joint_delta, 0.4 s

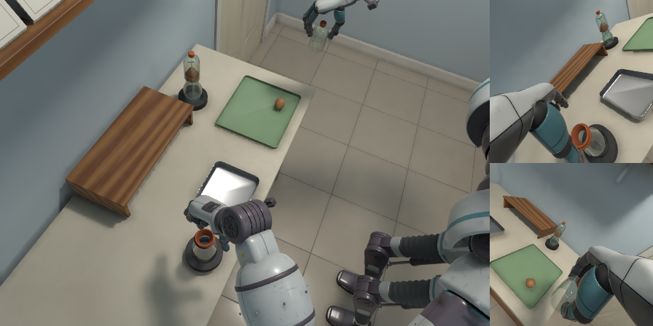R joints 9 104 13 114 90 -45 17, 647 -457 307, 0 0 -100, 97 26 0, 52, tips 21 22 153, 29 94 155, 6 94 155. L joints 56 60 -27 120 50 -77 22, 675 335 189, 3 11 -99, -96 27 1, 86, tips 21 14 152, 22 -129 153, 8 -55 93. Torso joints 460. Base. Camera 492 675 1130, 16 -52 -84, -90 -43 9

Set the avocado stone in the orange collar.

R500500500500500500500485t502530493i499481496m500489497 L509480496501504489514487t500491502i500514502m500500500 B500500500
